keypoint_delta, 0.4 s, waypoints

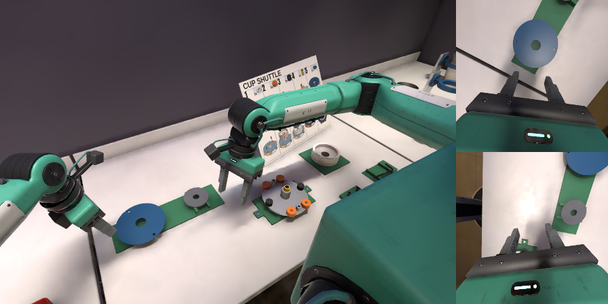R 12 490 425, -16 97 -20, -77 0 64, 56. L -291 499 342, 17 97 20, 77 0 -64, 56. Base. Camera 1471, 0 64 77, 100 0 0

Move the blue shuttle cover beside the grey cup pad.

R503500502500500499500499499 L503499502500499499500499499 B500499500
